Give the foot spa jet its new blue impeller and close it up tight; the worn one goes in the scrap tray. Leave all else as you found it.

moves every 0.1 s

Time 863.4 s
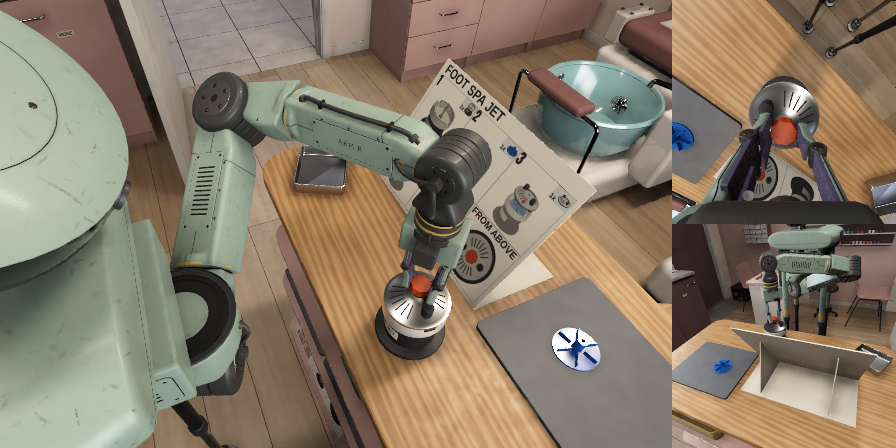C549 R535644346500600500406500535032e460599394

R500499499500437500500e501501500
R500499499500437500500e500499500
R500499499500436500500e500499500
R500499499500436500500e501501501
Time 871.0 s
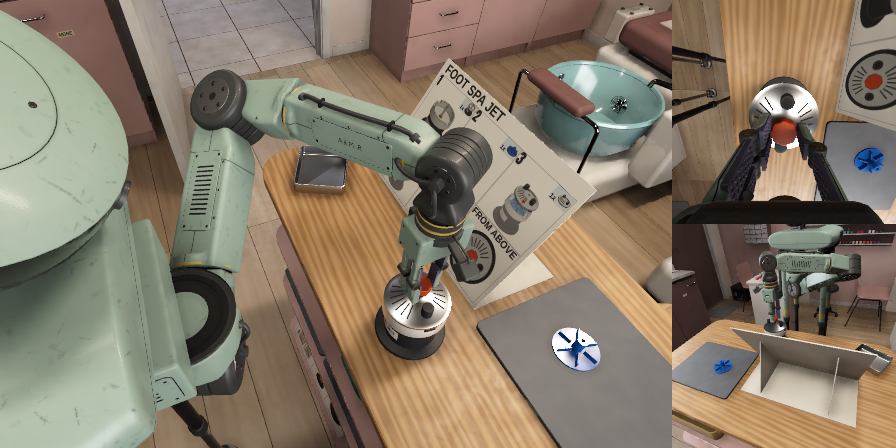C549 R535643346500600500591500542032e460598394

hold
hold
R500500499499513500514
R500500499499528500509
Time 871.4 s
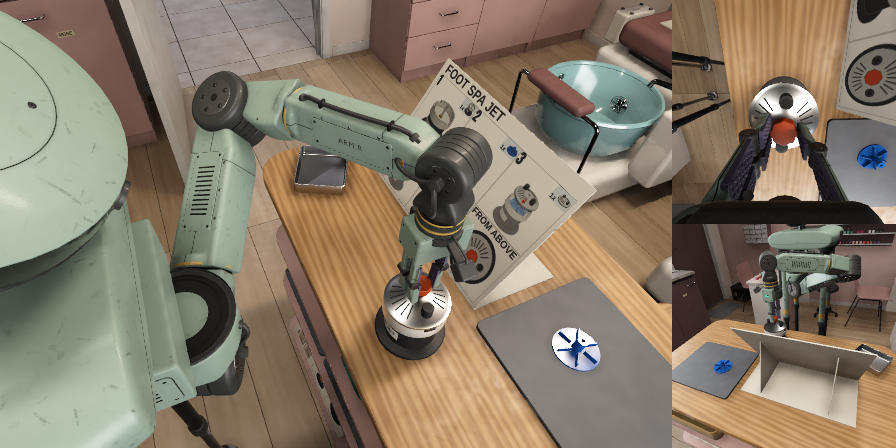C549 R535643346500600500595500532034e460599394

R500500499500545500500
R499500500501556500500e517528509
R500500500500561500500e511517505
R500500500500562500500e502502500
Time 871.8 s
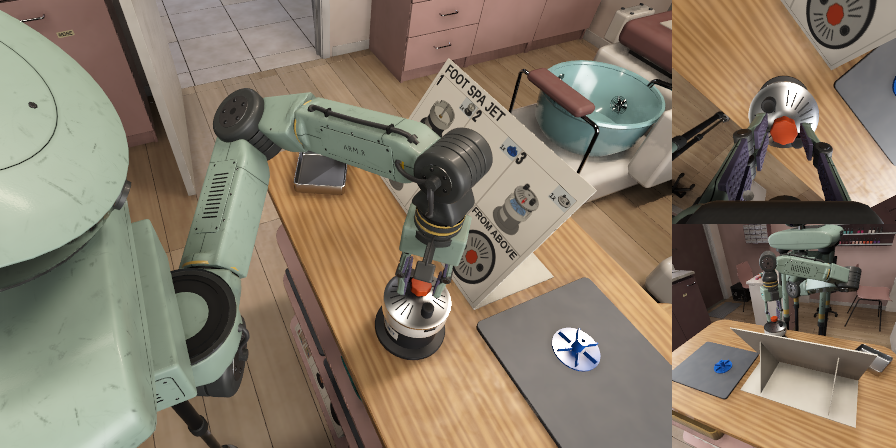C549 R535643345500600500590500456041e466609398

R500500500500564500500e500498499
R500500500500563500500e500499499
R501500500500563500500e501501500
R500500500500564500500e500499500
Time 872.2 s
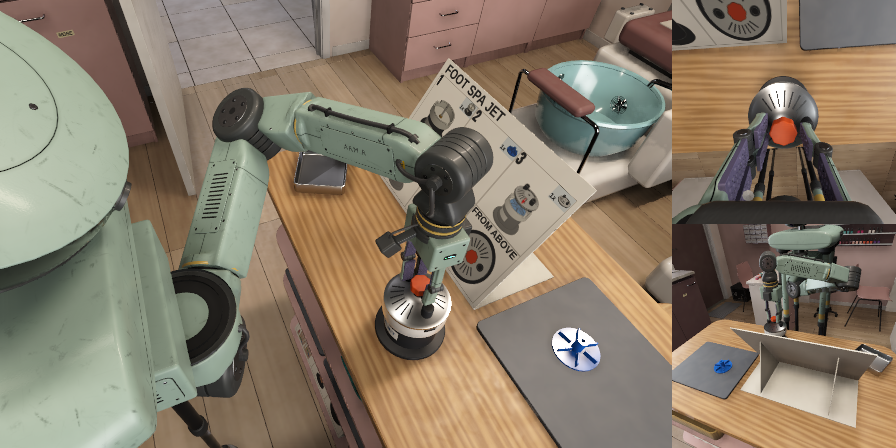C549 R535643345500600500522500402041e465608398

R500500500500564500500e501500500
R500500500501563500500e500499500
R500500500500564500500e500500500
R500500500500563500500e499499500
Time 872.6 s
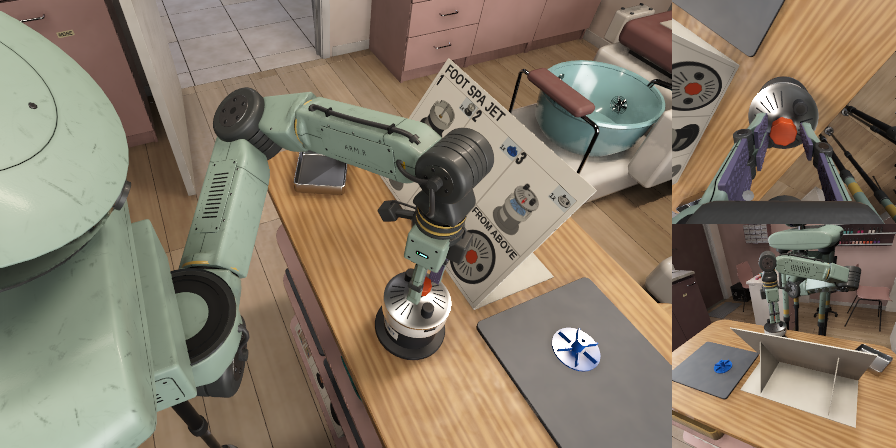C549 R535643345500600500447500415041e466608398

R500500500500564500500e500502501
R500500500500563499500e500501500
R500500500500564500500e500501501
R500500500500563500500e499499500
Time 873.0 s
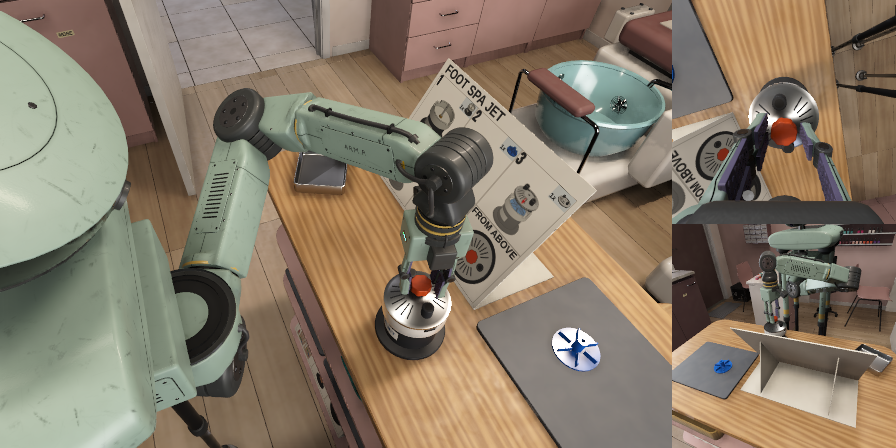C549 R534643345500600500400500501041e466609398

R500500500500564500500e498497499
R500500500500563500500e499500500
R500500501500563500500e501503501
R500500500500563500500e500501501
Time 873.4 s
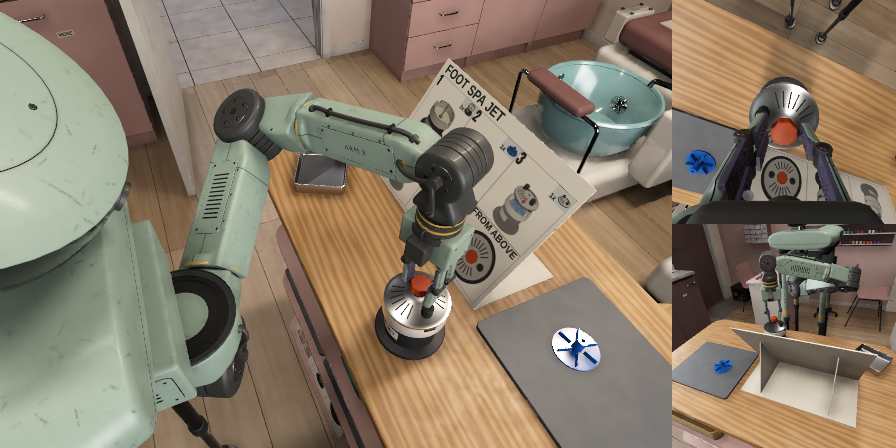C549 R534643346500600500429500571041e466609398

R500500500500564500500e498497500
R500500500500561500500e502503501
R500500500500550500500e501503501
R500500500500535499482e498499500
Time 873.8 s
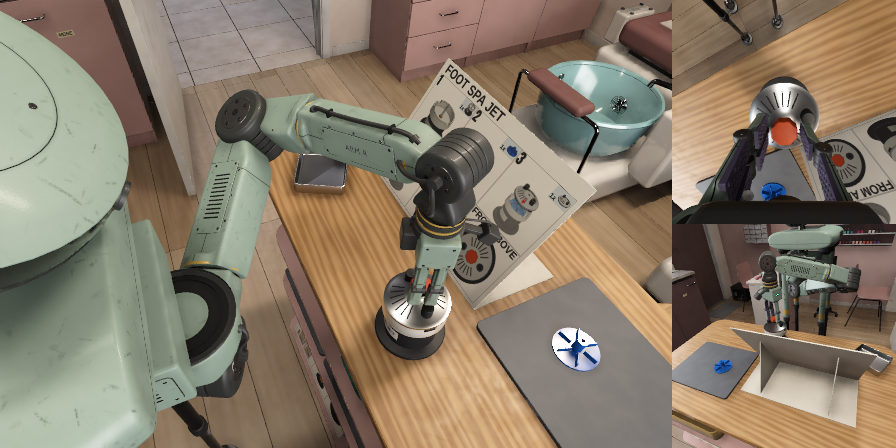C549 R535644346500600500504500600041e466609398

R500500500500509500500
R500500500500482500500e491485496
R500500500500458500500e485475492
R499500499500444500500
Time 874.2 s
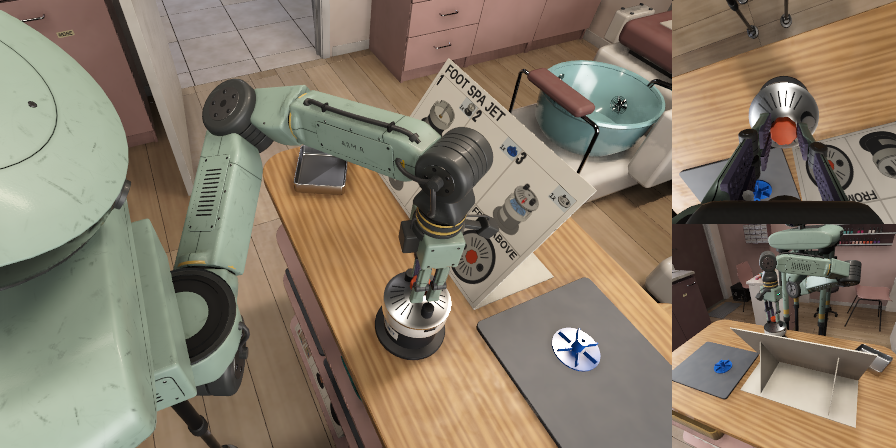C549 R535643346500600500479500598032e463603396

R499500499500438500500e489482493
R499500499500436500500e496493497
R499500499500436500500e500501500
R500500499500436500500e502503501
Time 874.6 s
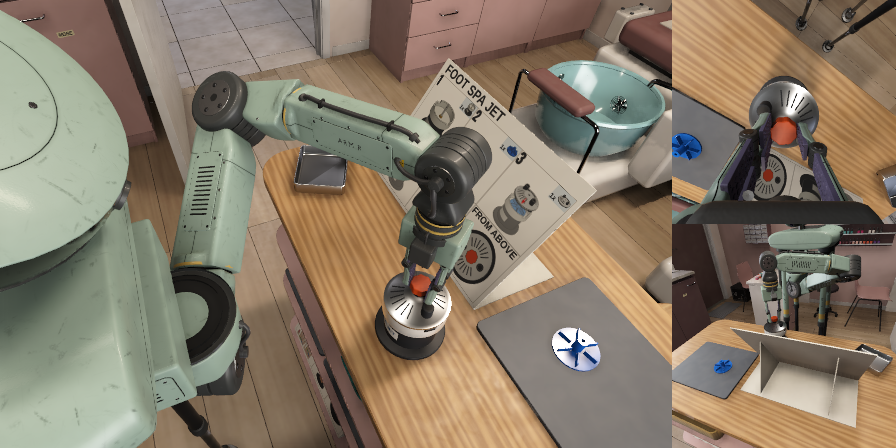C549 R535643346500600500411500546032e460599394

R500500499499436500500e500499499
R500500499499435500500e499498499
R500500499500435500500e500500500
R500500499500437500500e503504502
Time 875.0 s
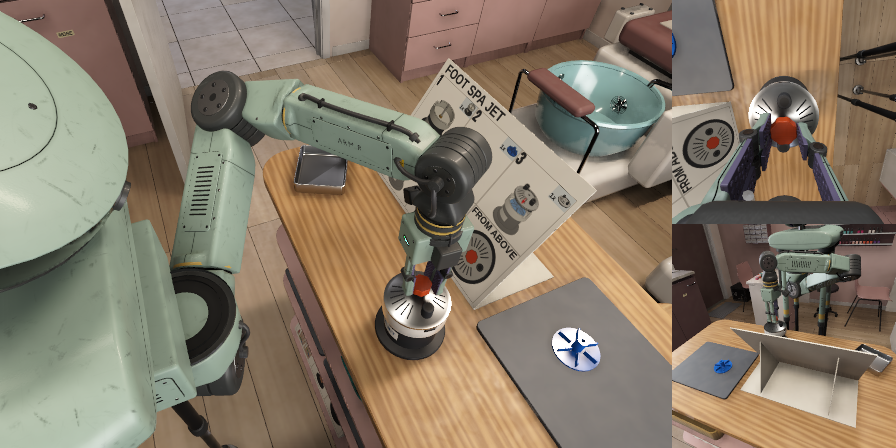C549 R534643346500600500409500459032e460599394

R500500499500436500500e501502501
R500500499500437500500e500500500
R500500499500435500500e498497499
R500500499500436500500e499499500
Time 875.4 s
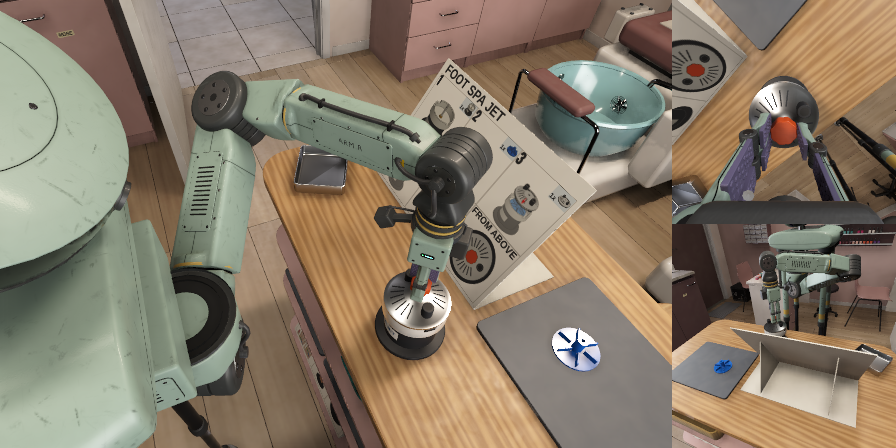C549 R534643346500600500476500403032e460599394

R500500500500435500500e501501501
R500500500500437500500e502504502
R500500500500437500500e499498499
R500500500500436500500e498498499
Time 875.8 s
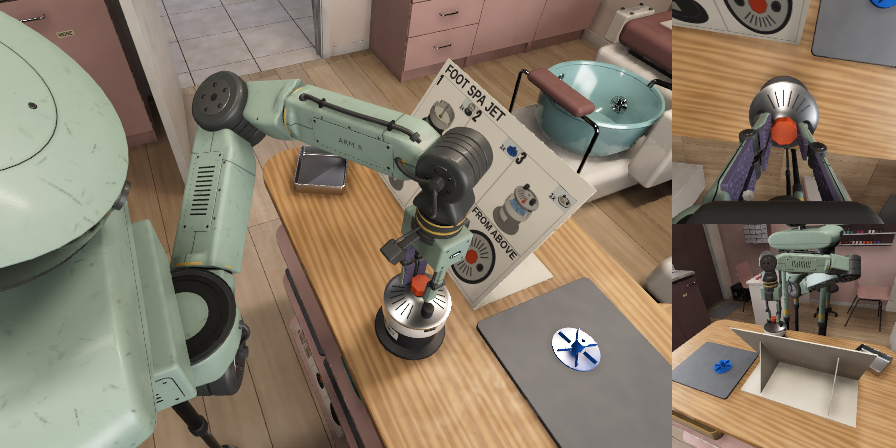C549 R534643346500600500551500414032e460599394

R500500500500436500500e500500500
R500500500500436500500e502504502
R500500500500436500500e500500500
R500500500500438500500e497495498
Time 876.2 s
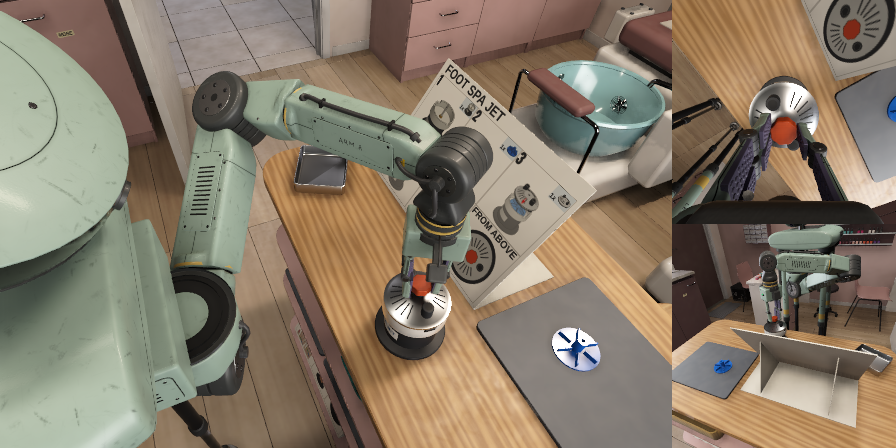C549 R535643346500600500599500486032e460599394

R500500500500449500500e498497499
R500500500500462500500e501502501
R499500500500479500500
R499500500500492500500
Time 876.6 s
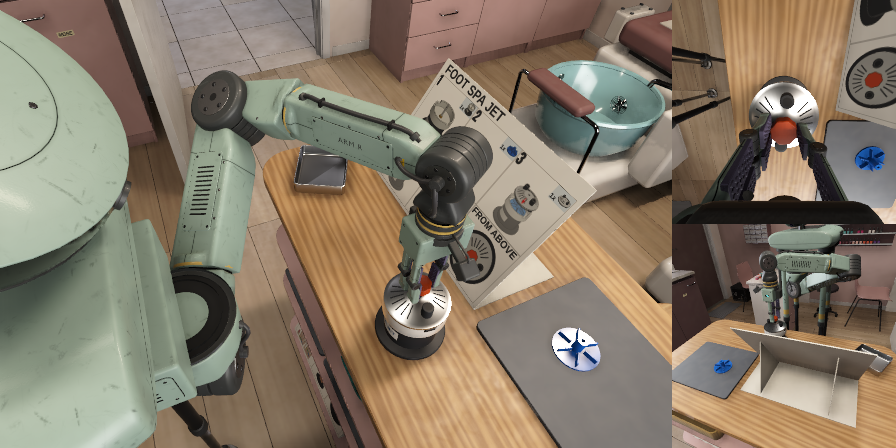C549 R535643346500600500591500542032e460598394

hold
hold
R499500500500513500515
R499500500500527500509
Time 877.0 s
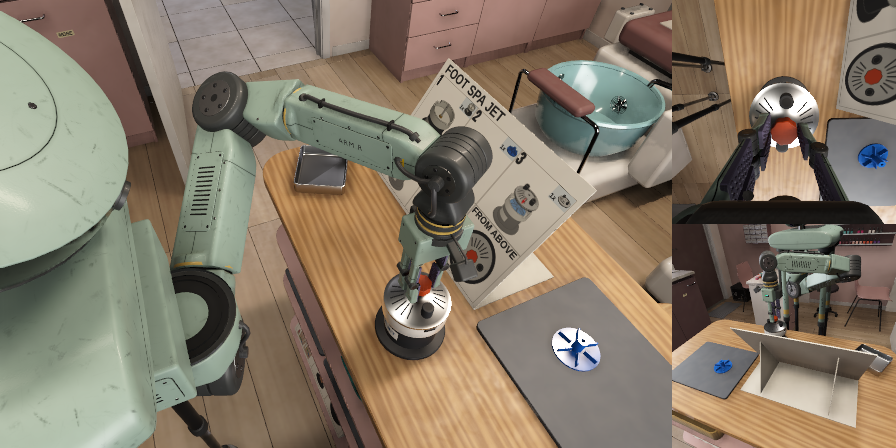C549 R534643346500600500595500532036e460599394

R500500500500544500500
R501500500500556500500e516525508
R501500499500562500500e511516505
R500500499500563500500e504504501
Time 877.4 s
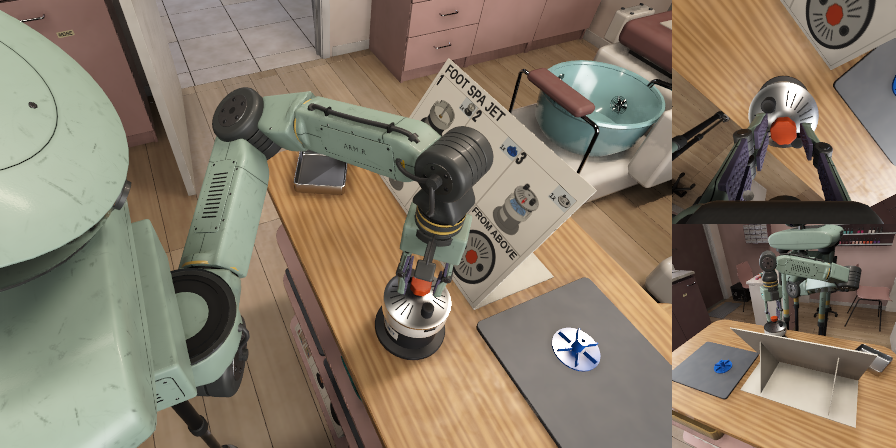C549 R535643345500600500589500455041e465608398

R499500500501564500500e501501500
R500500501501562500500e500500500
R500500500500564500500e501501500
R500500500500563500500e499499500
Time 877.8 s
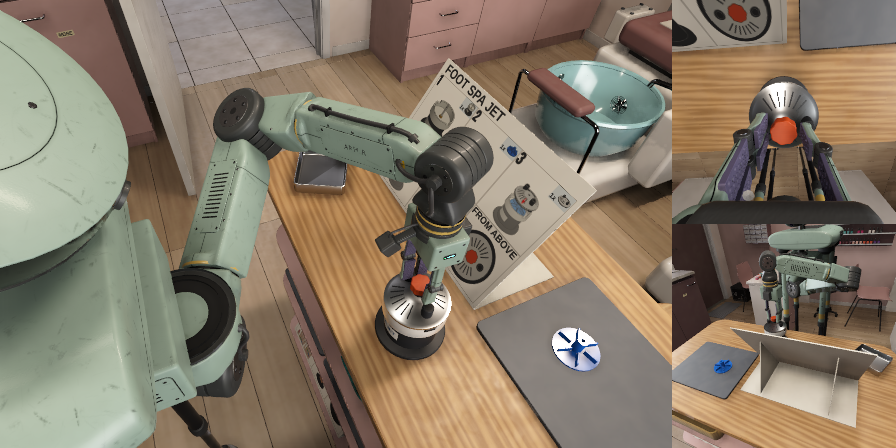C549 R534643345500600500522500402041e466609398

R500500500500563500500e498497499
R500500500500563500500e500500500
R500500500500563500500e502503501
R500500500500564500500e501501500
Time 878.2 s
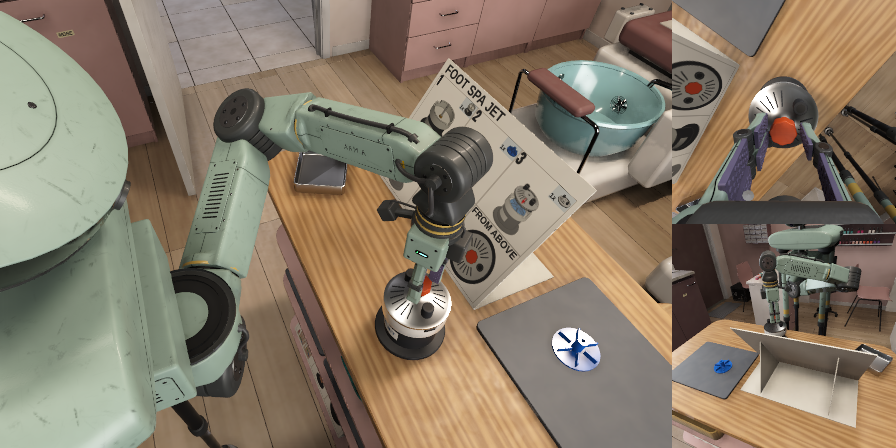C549 R534643345500600500447500415041e466609398

R500500500500564500500e498496499
R500500500500564500500e500500500
R500500500500564500500e500500500
R500500500500564500500e500500500
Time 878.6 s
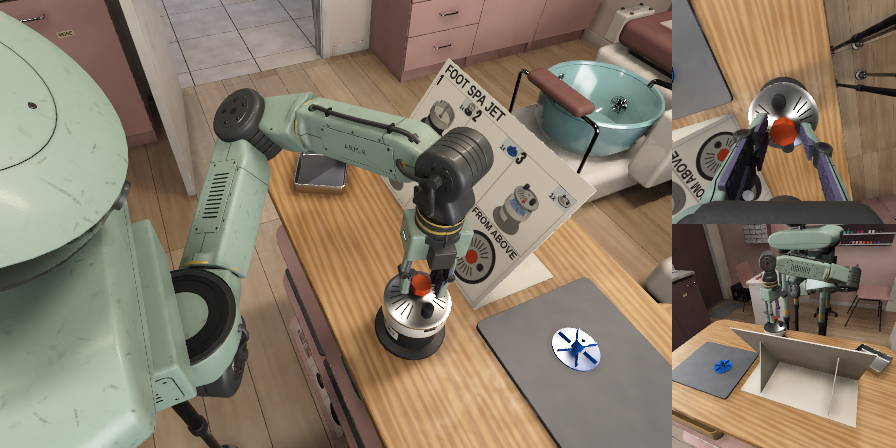C549 R534643345500600500400500501041e466609398

R500500500500563500500e499497499
R500500500500563499500e501503501
R500500500500563499500e500503501
R500500500500564500500e499499500
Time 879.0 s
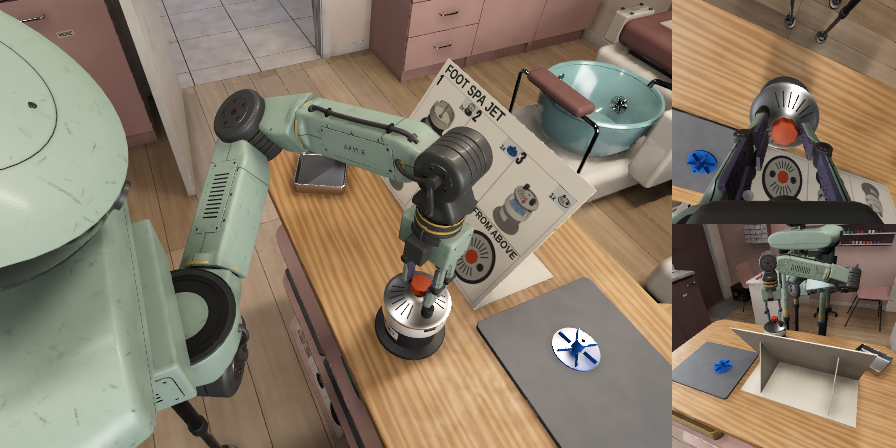C549 R534643345500600500438500578041e466609398

R500500500500563500500e499497499
R500500500500562500500e502502500
R500500500500550500500e499499500
R500500500500534500482e499499500
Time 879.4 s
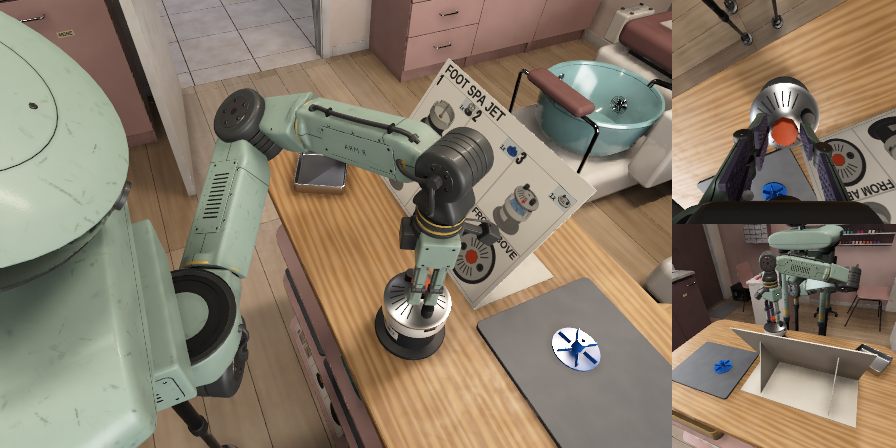C549 R534643345500600500505500600041e466609398

R500500500500508500500
R500500500500482500500e493489497
R500500500500459500500e486476492
R499500499500444500500
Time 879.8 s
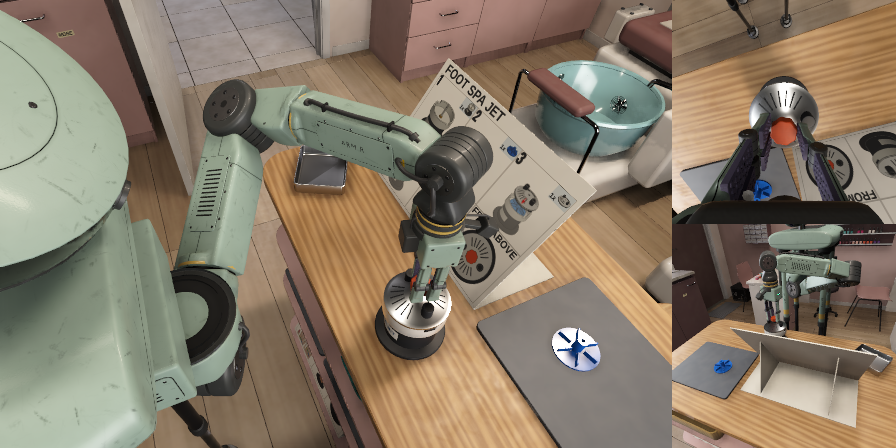C549 R535643346500600500480500598032e463604396

R500500499500438500500e489480492
R500500499500435500500e496493497
R500500499500435500500e501502501
R500500499500435500500e500499500
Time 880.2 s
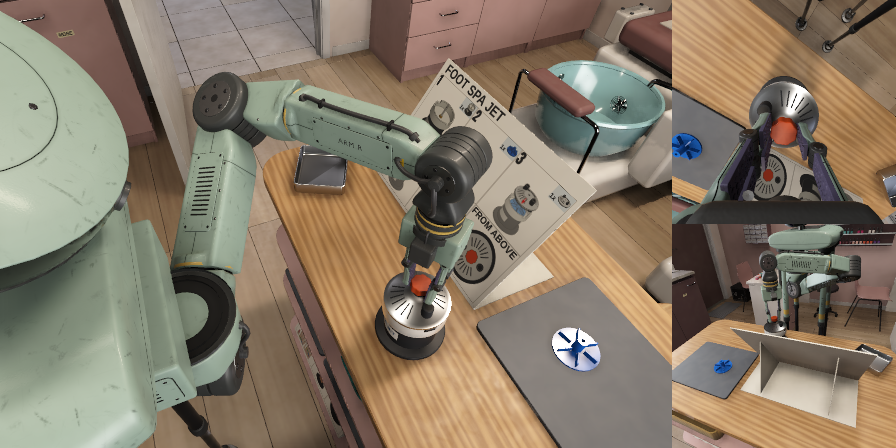C549 R535643346500600500411500545032e460599394

R500500499500436500500e499498500
R500500499500436500500e500500500
R500500499499436500500e502503501
R500500499499436500500e501501500
